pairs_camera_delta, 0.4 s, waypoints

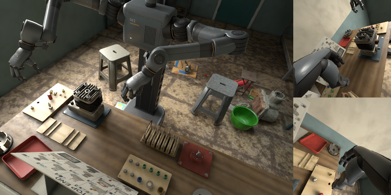R -577 -103 844, -9 68 73, -62 54 -57, 52, tips 16 -2 124, 25 66 125, 6 67 124, -13 40 66. L -65 -10 817, -9 68 72, 86 -31 40, 47, tips 17 -15 124, 26 -78 125, 6 -78 125, -13 -40 66. Base. Camera 832, 9 -69 -72

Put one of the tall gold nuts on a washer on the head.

R: position x=-53 y=+70 z=+62 rotation rx=+0.3 ry=-5.8 rz=-6.5 grip=-18 thumb thumb_x=+0 thumb_y=+20 thumb_z=+0 index index_x=+0 index_y=+0 index_z=+0 middle middle_x=+0 middle_y=-2 middle_z=+0 ring ring_x=+0 ring_y=+0 ring_z=+0 | L: position x=+0 y=+1 z=+0 rotation rx=+0.1 ry=+0.0 rz=+0.0 grip=+1 thumb thumb_x=+0 thumb_y=+0 thumb_z=+0 index index_x=+0 index_y=+0 index_z=+0 middle middle_x=+0 middle_y=+0 middle_z=+0 ring ring_x=+0 ring_y=+0 ring_z=-1 | base forward=+0 left=+0 turn_left=+0.0
